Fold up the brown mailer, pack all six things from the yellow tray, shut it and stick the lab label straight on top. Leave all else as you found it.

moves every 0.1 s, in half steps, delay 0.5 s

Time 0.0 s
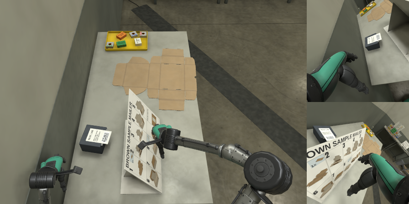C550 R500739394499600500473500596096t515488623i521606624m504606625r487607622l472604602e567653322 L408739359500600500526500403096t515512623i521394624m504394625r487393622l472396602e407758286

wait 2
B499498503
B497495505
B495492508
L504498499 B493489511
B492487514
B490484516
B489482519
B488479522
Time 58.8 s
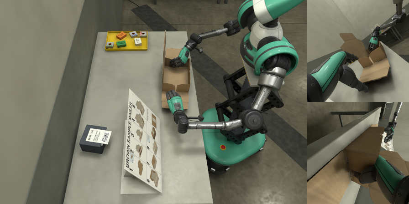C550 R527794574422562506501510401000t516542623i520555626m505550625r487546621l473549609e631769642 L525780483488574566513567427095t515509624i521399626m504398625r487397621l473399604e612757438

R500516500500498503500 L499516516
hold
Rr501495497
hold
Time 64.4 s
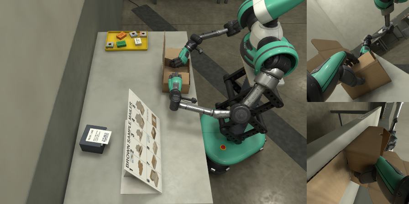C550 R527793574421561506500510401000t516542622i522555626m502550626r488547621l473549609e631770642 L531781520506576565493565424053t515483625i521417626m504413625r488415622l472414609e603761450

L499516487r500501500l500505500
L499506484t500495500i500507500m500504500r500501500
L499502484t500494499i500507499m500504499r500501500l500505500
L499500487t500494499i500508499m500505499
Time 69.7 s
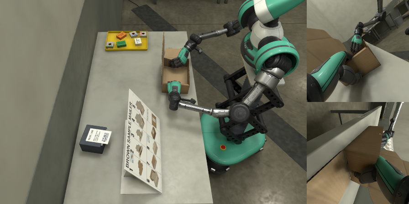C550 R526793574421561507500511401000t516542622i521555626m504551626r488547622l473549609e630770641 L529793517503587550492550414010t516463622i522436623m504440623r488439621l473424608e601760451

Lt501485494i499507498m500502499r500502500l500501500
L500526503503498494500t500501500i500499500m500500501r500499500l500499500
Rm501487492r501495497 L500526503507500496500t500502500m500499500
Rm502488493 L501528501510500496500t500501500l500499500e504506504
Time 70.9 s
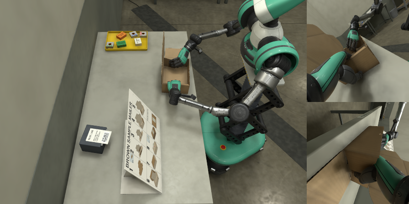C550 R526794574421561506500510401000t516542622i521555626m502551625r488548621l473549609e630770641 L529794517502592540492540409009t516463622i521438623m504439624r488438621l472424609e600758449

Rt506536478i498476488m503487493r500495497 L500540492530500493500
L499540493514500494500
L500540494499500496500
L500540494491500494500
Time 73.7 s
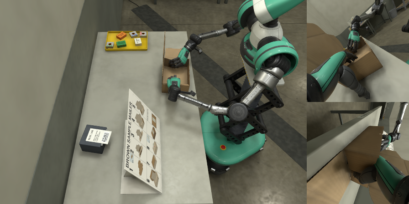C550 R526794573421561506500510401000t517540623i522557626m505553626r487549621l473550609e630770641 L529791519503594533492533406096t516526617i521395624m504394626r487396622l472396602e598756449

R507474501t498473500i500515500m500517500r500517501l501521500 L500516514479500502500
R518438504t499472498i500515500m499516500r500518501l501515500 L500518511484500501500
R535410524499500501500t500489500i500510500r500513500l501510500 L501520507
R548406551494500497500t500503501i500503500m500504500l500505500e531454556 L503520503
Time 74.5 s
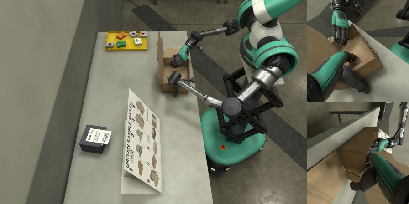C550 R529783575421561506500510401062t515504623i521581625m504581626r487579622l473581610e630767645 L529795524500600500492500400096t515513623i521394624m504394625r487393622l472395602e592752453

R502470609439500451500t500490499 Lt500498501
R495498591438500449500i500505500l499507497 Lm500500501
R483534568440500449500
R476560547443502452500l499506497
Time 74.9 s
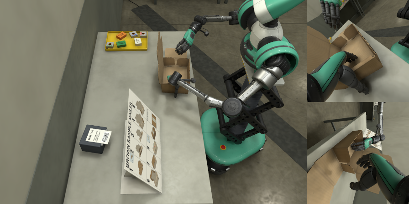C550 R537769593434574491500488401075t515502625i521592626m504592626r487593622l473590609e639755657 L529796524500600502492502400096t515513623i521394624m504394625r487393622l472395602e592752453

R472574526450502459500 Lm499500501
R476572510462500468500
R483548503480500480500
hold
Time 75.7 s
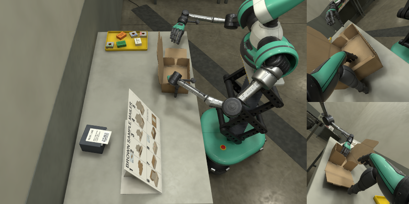C550 R535779613478574436476432430096t515491624i521602625m504602625r487603622l472600605e629762649 L529796524500600502492502400096t515512623i521394624m504394625r487393622l472395602e592752453

R497514500
R497534497
R496544493
R496540484
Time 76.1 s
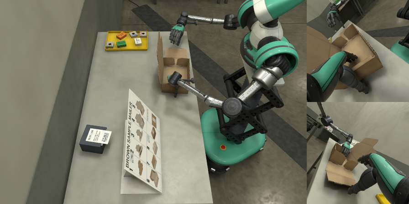C550 R535779613479574436476432430096t515491624i521602625m504602625r487603622l472600605e629762649 L529796524500600502492502400096t515512623i521394624m504394625r487393622l472395602e592752453

R497524472499496501500
R498510459496492501500
R498504448493488501500 Lt501499500
R497502443493488501500t501499500e482510485
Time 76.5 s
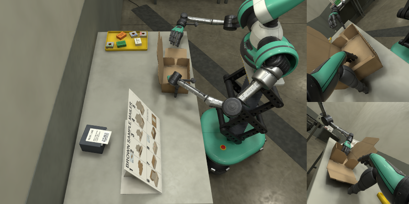C550 R534785612479574436476433430096t515491624i521602625m504602625r487603622l472600605e629764648 L529796524500600502492502400096t515512623i521394624m504394625r487393622l472395602e592752453

R496502445493490501500e484508485
R496502451494492500500e487510484 Lt500499500
R494498458494494500500e490510484 L503520500m499498501
R497490463496496501500t501500500
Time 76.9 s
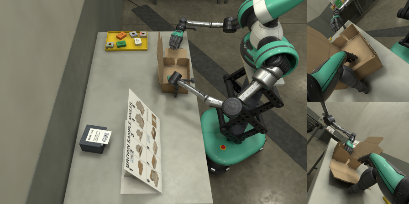C550 R534787603481572433480430431096t514492624i521602625m504602625r487603622l472600605e627766645 L529796524500600502492502400096t515511623i521394624m504394625r487393622l472395602e592752453

R498480470497496500500 Lt500499500
R500472480500494500500
R500470486499494499500t501501500 Lt500499500m500498501
R499468487496496501500 Lt500498500m500497501
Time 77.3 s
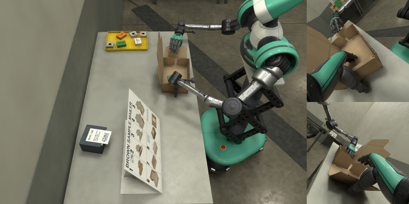C550 R534786595484570430484428432096t515491624i521602625m504602625r487603622l472600605e624768642 L529796524500600502492502400096t516511623i521394624m504395625r487393622l472395602e592752453

R499470484494494500500t502504501
R499468482494492500500t502506501
R500468475492490500500t502508502
R500470469487490501500 Lt500499501
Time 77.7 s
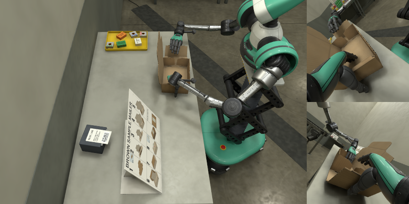C550 R534781590487569429487428432096t515488623i521602625m504602625r487603622l472600605e623768642 L529796524500600502492502400096t516510623i521394624m504395625r487393622l472395602e592753452

R500476463484490501500 Lm499496500
R498484465482490501500
R497494460479492502500 Lt500499500
R494502455480496500500 Lt500500499
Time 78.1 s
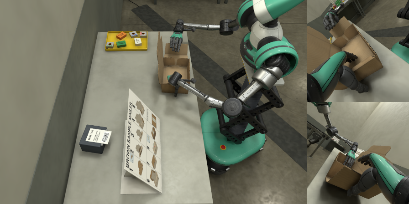C550 R535775587490567426490426434096t515490623i521602625m504602625r487603622l472600604e620767641 L529796524500600502492502400096t516508623i521394624m504395626r487393622l472395602e592753452

R494504460486498500500
R496504479
R497500508503502500500t499503501i500495500m500495500r500496500l500498501
R499492544516502499500t499506502i500498501m500498501r500493500l500496502e503478537
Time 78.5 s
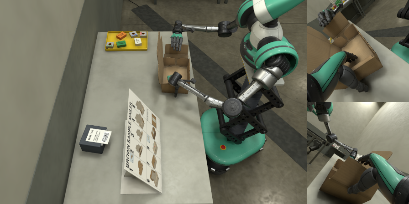C550 R535771580494558419496418442095t516492624i521602625m504602625r487603622l472601604e617769636 L529796524500600502492502400096t516507624i521394624m504394625r487393622l472395602e592753452

R503488579525508497500t499509502i500498501m500498501
R510488603533518496500
R520494613530530496500t500505500
R526496616524536496500t500503500i500499500m500499500r500502500l500502499
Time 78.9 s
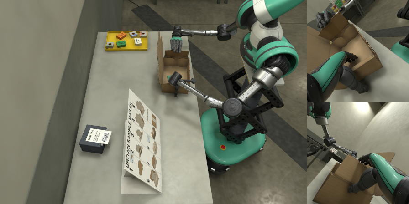C550 R535771575495554416496416446091t516494624i521600626m504601625r487602622l472600605e616771633 L529796524500600502492502400096t516508623i521394624m504394625r487393622l472395602e592753452

R526502613513538496500t500503500i500499500
R522510609506538497500t500493499i500501499m500498500e582484528
R515530593501528499500t500495499i500503499m500500499e561492512
R507552575500514500500t500502500i500499500m500499500 Lm500496501
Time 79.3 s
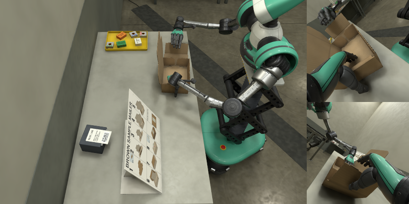C550 R536769594487569429487428432081t515503626i521598627m504599626r487596622l472596606e624765646 L529796524500600503492503400096t516508623i521394624m504394625r487393622l472395602e592753452

R499568541t500497499i500501500
R496576504t500503500i500497500m500498500 L501518501
R493562465500494500500t500495499i500499499m500499500
R491532432496486501500
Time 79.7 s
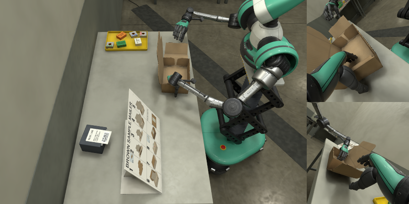C550 R541773617471574439468433433084t515500625i521599626m504598625r487598622l473597606e640761652 L529796524500600503492502400096t516508623i521394624m504394625r487393622l472395602e592753452

R485500415492478503500m500501500
R481482414489474503500
R478478419487472504500t500501500i500498500m500500499r500497500l500499501e442508479
R478480422484472504500t500507501i500496501m500498500
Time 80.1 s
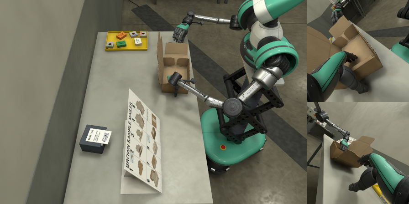C550 R541785618471573438469432434081t515501625i521596626m504597625r487598622l473597606e640765649 L529796524499600503492503400096t516508623i521394624m504394625r487393622l472395602e592752452

R478484425487474501500t500512501i500494501m500496500r500494500l500496502
R478486422493474501500t500516501i500492501m500495501r500495500 Lm499496500
R480492424503480500500t500509500i500495500m500496500r500495500l500496501
R486498427513488499500t500509499i500494500m500496500r500496500l500496501
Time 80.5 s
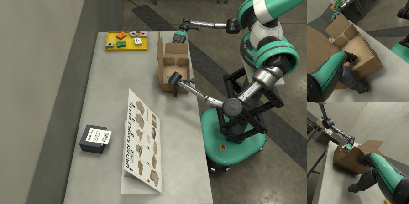C550 R538782601481568429482427434084t515497624i521596625m504597625r487597622l473597606e630768644 L529796524499600503492503400096t516508623i521394624m504394626r487393622l472395602e592752452

R491506438523494497500t500505499i500495500m500495500r500495500l500496501
R496516451531498497500t501509498i500493499m500492499r500493500l500494501
R496530467533500498500i500492499m500492500r500491500l500492501
R497540483530502498500t500508499i500491499m500492500r500491500l500492500
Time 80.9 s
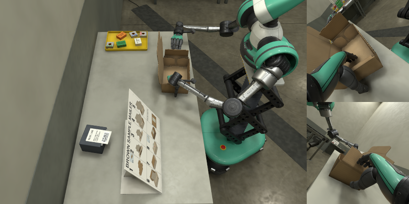C550 R535779585493564424494423436063t515512626i521588626m504592626r487591622l473592608e618769638 L529796524499600503492503400096t516508623i521394624m504393625r487393622l472395602e592753452

R497540497521502498500t499497500i500498500m500497500
R499538504513500499500
R499528510t500502500i500495500m500496500l500497500
R499518513l500495500
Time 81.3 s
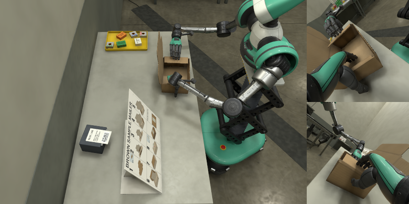C550 R534782575496577437495437423046t516521624i521580625m504584625r487583622l473584609e615767637 L529796524499600503492503400096t516508623i521394624m504393625r487393622l472395602e592753452

R500508517t500506500i500494500m500496500
R501504518t500506499i500493499m500495499r500498499l500496500 Lt499503501m499499501
R501502518t501507499i500492499m500495499l500496500 Lt499504500
Rt501507499i500491499m500495500l500499500 Lm500504502
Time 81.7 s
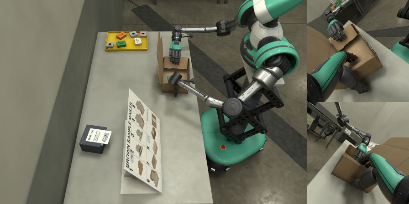C550 R534789575497584445494445417044t515520624i521578625m504580625r487578622l473579609e614767638 L529796523500600503492503400096t516508623i521394624m504393625r487393622l472395602e592753452

Rt501508499i500491499m500495500r500499500l500499500 Lm500506502
Rt500509498i500491499m500495499l500499500 Lt500501500m500509502
Rt500510498i500491499m500495499 Lm500510502
R499498501t500510497i500490498m500494499r500499500 Lm500511503
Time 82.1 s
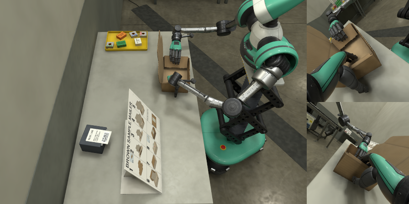C550 R535790578497584445494445417033t515527623i521574625m504575625r487576621l472574609e615767639 L529796524500600503492503400096t515511623i521394624m504387624r487393622l472395602e592753453

Rt501510497 Lm500512503
Rt501511497i499490498m500495499r500499500 Lm500514503
Rr500499500 Lm500515503
Rm500495499 Lm500516503
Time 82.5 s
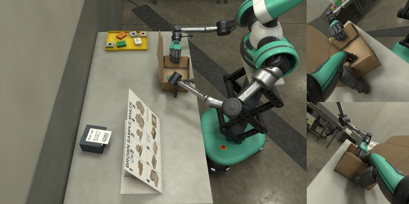C550 R535790579497584445494445417025t515530623i521570626m504571625r487575621l472573609e615767639 L529796524500600503492503400096t515513623i521394624m504387624r487393622l472395602e592753453

Rr500499500l500499500 Lm501517503
R499500501503500500500t502519494i500487496m500493498r500498500e500494508 Lm501518503
R497504500510502499500t502520493i500486496 Lm501519504
R499508499517502500500t502521493i500485496m500492498r500498500l500499500 Li501499500m501520504
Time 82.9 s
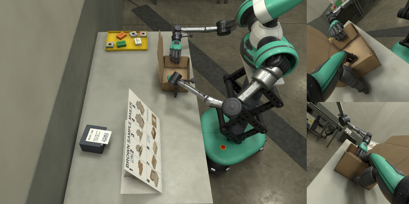C550 R535790579497584445494445417023t515531623i521569626m504570625r487573621l473573609e615767639 L529796525500600503492503400096t515513623i521394624m503388624r487393622l472395602e592753453

R500512497520500500500t502521493i499485496m500492498r500498500l500498500 Lm501520503
R499516496518500499500t502521492i499485496m500492498r500497500 Lm501520503
R499518496514500497500t502520492i499485496m500493498l500497500 Li499500500
R497518497511500497500t502520492m500493498r500497500l500497500 Lm501517502
Rt502520491i499486495r500497500l500496500
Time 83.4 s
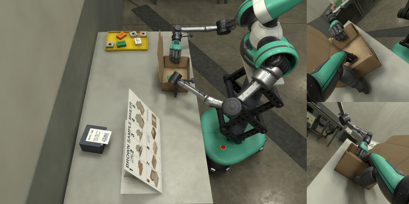C550 R535791579497586449493449414019t516533623i521567625m504568625r487572621l473572609e615765641 L529796525500600503492503400096t515513623i521394624m504389624r487393622l472395602e592753453

Rt502521491r500497500
R497516497493500499500t501512495i500493498m500498499r500499500l500499500 Lm501516502
R499520499479500499500t500501500i500500501m500501500r500502500l500501500
R497524500469500500500t500499500i500502500m500502500r500503500l500502500
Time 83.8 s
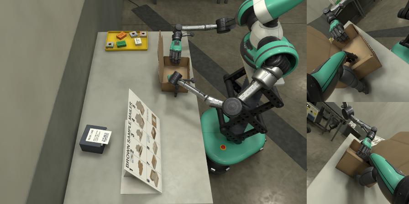C550 R535792579497591459493459409008t516538622i521562624m504562624r487568621l472571609e614764642 L529796525499600503492503400096t515512623i521394624m504394625r487393622l472395602e592753453

R499530501463500500500t500499500i500501500m500502500r500504500l500502500
R499536501463502500500i500498499r500502500l500501500
R499540501467502499500m500498499r500499500
R499542501476502499500t500497502i500498500m500499500r500496500l500498500
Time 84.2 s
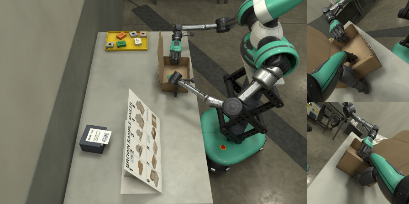C550 R535792579497591459494459409007t516538622i521560624m504561624r487566621l472570609e614764641 L530796525499600503492503400096t515512623i521394624m504394625r487393622l472395602e592753453

R499544501t501508499i500492499m501495499r500499500l501497500 Lm501514503
R500544503490502496500t502523493i499483496m501491497r501497499
R500542503496502496500t504537484i499473493m501487495r501495499
R500540503501502496500t505539482i499473493m500487495 Lm502512502
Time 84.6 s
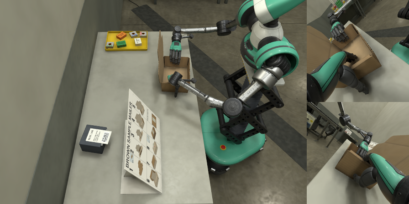C550 R535792578495580441495441420023t515531622i521570625m504568625r487570621l472577609e615768637 L530796524499600503492503400096t515513623i521394624m504395625r487393622l472395602e592753453

R499538501506502494500r500495499
R500538500508502494500r500496499l500495501
R500538500514502494500i500479495r500497499l500495501 Lm501511502
R499538499518502496500
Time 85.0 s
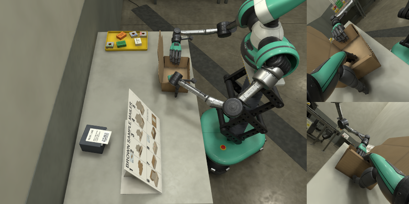C550 R535793578495578438496438422025t515529623i521572624m504568625r488569621l472580608e615768637 L530796524499600503492503400096t515512623i521394624m504396626r487393622l472395602e592753453

R500538497520500494500 Lm501510501
R501536496523500494500 Lm501509501
R500530497520500494500
R500524497516500496500 Lm501508502
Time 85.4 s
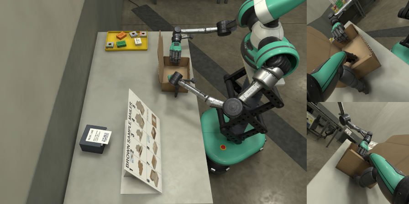C550 R535793579496585447495447415013t515534622i521565623m504560622r488563620l472578609e615766639 L530796524499600503492503400096t515512623i521394624m504396626r487393622l472395602e592753453

R501518496508500494500t504531483i499484494m501492498r500498500l500497500 Lm501507502
R501516496t502518492i499491497m500495499r500499500l500498500 Lm500506502
R501516496497498497500t500501500i500501500m500501500r500501500l500501500 Lm500506502
R501518496493498499500t500498500i500502500m500502500r500502500 Lm500505502
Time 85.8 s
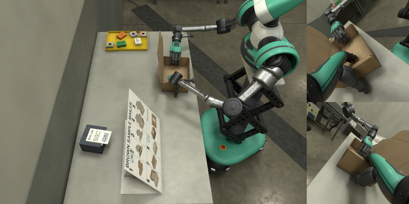C550 R535795579496593465493464407007t516539621i522561623m504561623r488563620l472576609e613764641 L530796525499600503492503400096t515512623i521394624m505397625r487393622l472395602e592753453

R500520497490500496500r500501500 Lm499505502
R501520499490500496500t501506500i499500501m500501501r500498502l500499500 Lm499505502
R500520500492500497500t503523492i499492498m500496499l501498500e504504499 Lm499504502
R500522500490500499500t506536482i499483494m500491498l501496500
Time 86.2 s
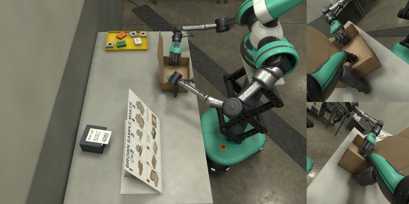C550 R535795579497595469493469405005t516540621i521559623m504560623r488562620l472575609e613763642 L529796525499600503492503400096t515512623i521394624m505396625r487393622l472395602e592753453

R499524501483500497500
R500526503475500497500
R500530503465500499500l500496501 Lm500504501
R500532503458500500500r500494498
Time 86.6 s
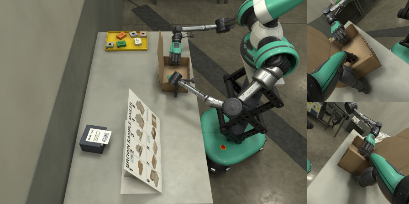C550 R535795579497593465494464407010t515537622i521563624m504562623r488563621l472577609e613764641 L530796524499600503492503400096t515512623i521394624m505395626r487393622l472395602e592753453

R501534504456500499500
R500536503 Lm499505503
R499536501487498496500t505539480i499487496r500501500l501497500
R500536500503498494500 Lm499506504
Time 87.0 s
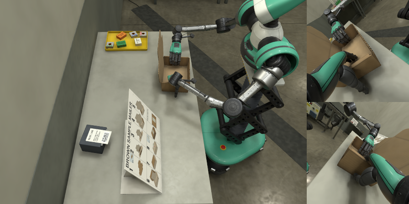C550 R535795579496591459494459409006t515536622i521558622m504557623r488561622l473576609e614764641 L530795524499600503492503400096t515512623i521394624m504394625r487393622l472395602e592753452

R500534497510500493500t505538480r500499500
R499532499504500493500t502521492i500493498m500498499r500499500l500498500 Lm500506503
R500528500t500501500i500499500m500499500l499500500
R500522500482500496500t500496501i500501500m500499500r500500499l500501500
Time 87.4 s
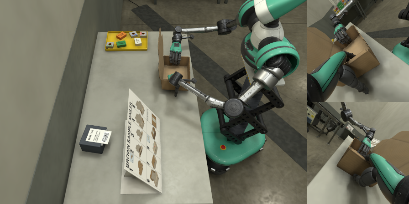C550 R535795579495587451494451413008t515534622i521559622m504556623r488558620l472577609e615765640 L530794524499600506492505400096t515512623i521394624m504393624r487393622l472395602e593753452

R500514503475500497500i500502500m500501500r500501500l500502500
R500504506473500499500t500497500i500502500m500502500r500503500l500502500
R501496507477500497500t500498500i500501500m500503500r500503500
R500492508483500497500t501491501i500509502m500512501r500513500l500506501 Lm499505501
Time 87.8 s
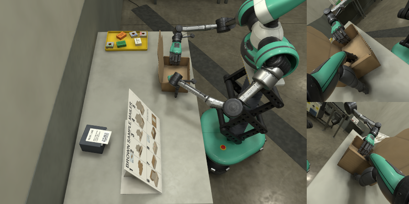C550 R535795579496594465494465406005t515538622i521559622m504558623r488559621l473577609e613763642 L530796524499600503492503400096t515512623i521394624m504394626r487393622l472395602e592753453

R499494504t501490501i500514503m500512502r500512501
Rt500491501i500515502m500510501l501504500
Rt500496501
R499502501497500500500t500499500i500501500m500502500
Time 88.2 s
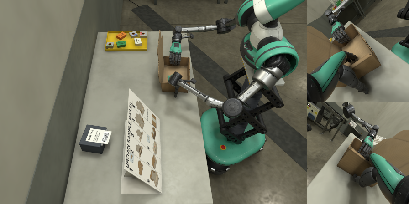C550 R535795578496589455494455411016t515530623i521564622m504559623r488561621l472580608e615765641 L529796524500600503492503400096t515512623i521394624m504393626r487393622l472395602e592753452

Ri500496500
Ri500494500l500499500
Ri500495500
Rl500498501
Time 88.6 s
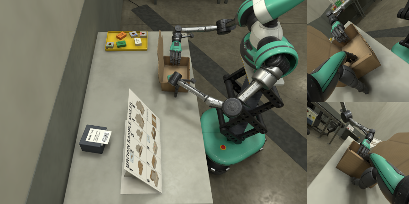C550 R535793579497587451494451413040t515521624i521579625m504572625r488573622l473587609e615766640 L529796524500600503492503400096t515512623i521394624m504394625r487393622l472395602e592753453

Lm498506502
R497504500
Rl500499500
hold
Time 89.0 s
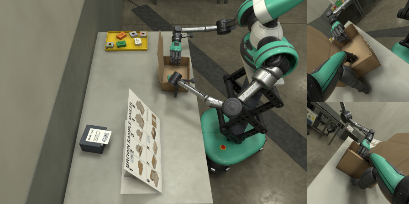C550 R535793579497587450494450414038t515521624i521575625m504573625r488573622l473586609e615766640 L529796524500600503492503400096t515512623i521394624m504393625r487393622l472395602e592753453

hold
R497510508507502499500t500503500i500496500m500496500r500495500l500501500
R497516514514502497500t500508500i500491500
R497520511520502497500t500503500i500501500m500496500r500495500
R497524508518502496500t500502500m500496500r500495500
R499528507506502497500t500502500m500496500r500495500
R499530507492500497500m500496500r500495500 Lm500508501
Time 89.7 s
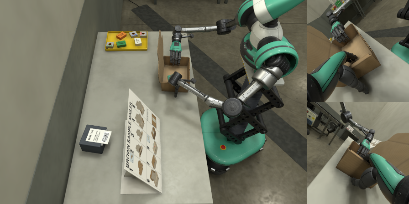C550 R535793579497587450494450414037t515521624i521573625m504573625r488573622l473586609e615766640 L530796524500600503492503400096t515512623i521394624m504393625r487393622l472395602e592753453

R499534510477500497500i499500500m500496500r499500500
R500538511469502497500t499501500i499500500m500496500r500501500
R500540514467502496500t499500501i500500501m500496500 Lm501509502
R500540514475502494500t499495501i501500500m500498500 Lm501511503
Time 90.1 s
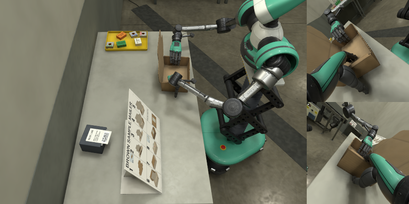C550 R535794580497592461494461408029t515526624i521574625m504567625r488566622l473590608e614764642 L530796524499600503492503400096t515512623i521394624m503392625r487393622l472395602e592753453

R499542510496502493500t500502500i500494500e503504497 Lm502512503
R499542507514504491500m500499499 Lm502513503
R499540507524504490500 Lm502514503
R500538506524504490500i500496500l500496501 Lm502515503
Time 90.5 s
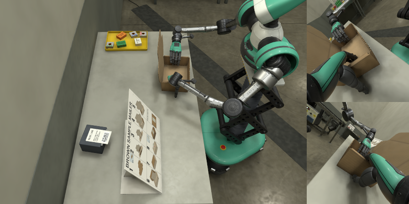C550 R535795580494585448495447415024t516531623i520578625m504562625r487566622l472591608e616767639 L530796524499600503492503400096t515512623i521394624m502390624r487393622l472395602e592753453

R500532506514502491500t500499500i501500500m500500501r500500499l500499500 Lm503515503
R501526507501500493500t500497500i500503500m500501501r500501500l500501500
R501516507490500493500t500495501i500504500m500502501r500503500l500502500
R501508507483500494500t500494501m500503500 Lm502515503
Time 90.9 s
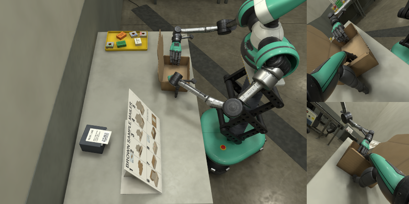C550 R534795580494587452495452413023t516532623i521579625m504562625r488567622l473592608e615765641 L530796524499600503492503400096t515512623i521394624m503390624r487393622l472395602e592753453

R501500507483502494500i500501500r500502500
R500492508484502496500l500498501 Lm501516503
R500492508t501497500
Rt500499500l501497502 Lm500516502
